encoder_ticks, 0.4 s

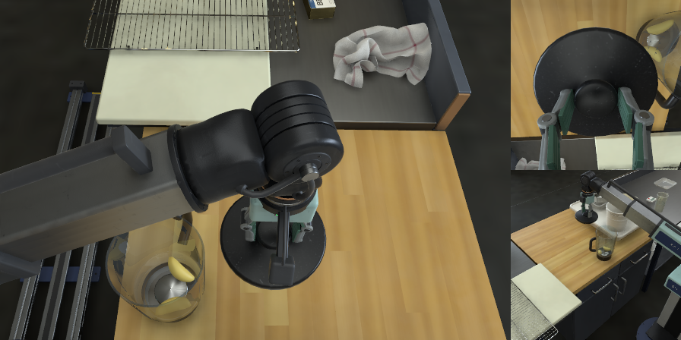R joints 78 107 159 160 0 -106 104, 207 -730 254, 0 0 -100, 3 100 0, 50. Torso joints 680. Base. Camera -13 -676 792, 50 -5 -86, -2 -100 5
2934,3260,159,160,2050,838,3230,50,680,0,0,2048

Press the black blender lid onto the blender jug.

2921,3309,106,108,2051,786,3244,40,680,0,0,2048
